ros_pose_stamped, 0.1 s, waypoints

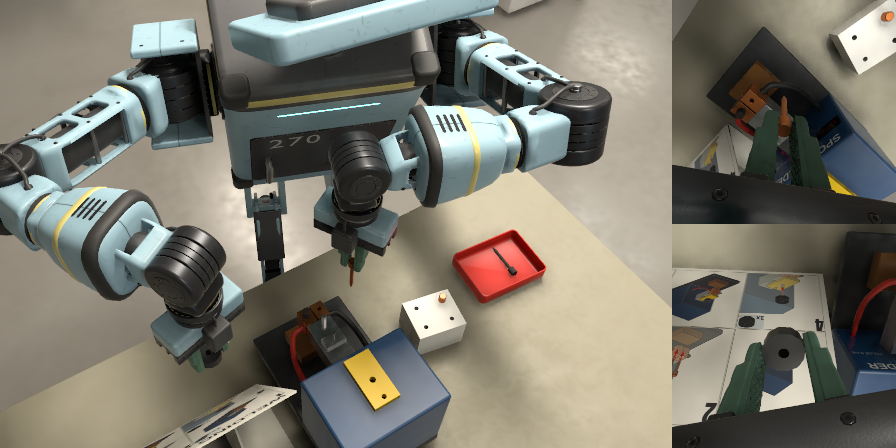R 513 -240 253, 0 -1 -100, -58 81 -1, 33. L 399 -11 250, 0 0 -100, 64 77 0, 12. Base. Camera 966 -173 1091, -60 14 -79, 21 98 2
right_pose: {position: {x: 0.5129, y: -0.2401, z: 0.2525}, orientation: {x: 0.307, y: -0.952, z: 0.003, w: 0.000}}
right_gripper: {position: 0.0328}
left_pose: {position: {x: 0.3986, y: -0.0112, z: 0.2496}, orientation: {x: -0.340, y: -0.941, z: 0.000, w: 0.001}}
left_gripper: {position: 0.0116}
base: {forward: 0.0000, left: 0.0000, turn_left: 0.000}

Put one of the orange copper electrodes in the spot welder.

right_pose: {position: {x: 0.5130, y: -0.2407, z: 0.2520}, orientation: {x: 0.307, y: -0.952, z: 0.003, w: 0.001}}
right_gripper: {position: 0.0237}
left_pose: {position: {x: 0.3987, y: -0.0602, z: 0.2426}, orientation: {x: -0.359, y: -0.933, z: -0.001, w: 0.002}}
left_gripper: {position: 0.0067}
base: {forward: -0.0004, left: 0.0002, turn_left: 0.000}
